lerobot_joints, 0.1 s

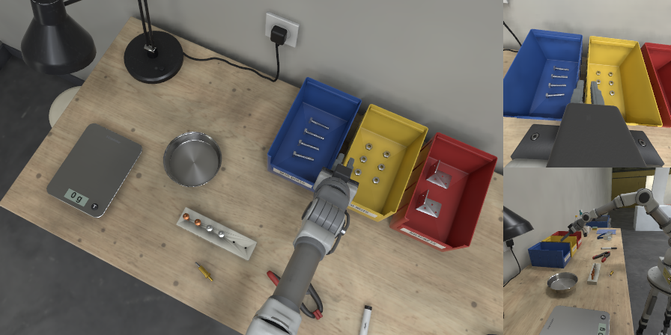R joints -5 38 -7 77 9 15 -6, 778 4 144, 77 -1 -64, 0 -100 1, 13. Torso joints 230. Camera 401 59 1035, 29 14 -95, 44 -90 0
{"j1.pos": -5.0, "j2.pos": 37.8, "j3.pos": -6.8, "j4.pos": 77.0, "j5.pos": 8.8, "j6.pos": 15.0, "j7.pos": -6.0, "grip.pos": 17, "t1.pos": 230.0}

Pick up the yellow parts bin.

{"j1.pos": -4.6, "j2.pos": 40.2, "j3.pos": -6.3, "j4.pos": 75.8, "j5.pos": 8.9, "j6.pos": 13.7, "j7.pos": -6.2, "grip.pos": 17, "t1.pos": 230.0}
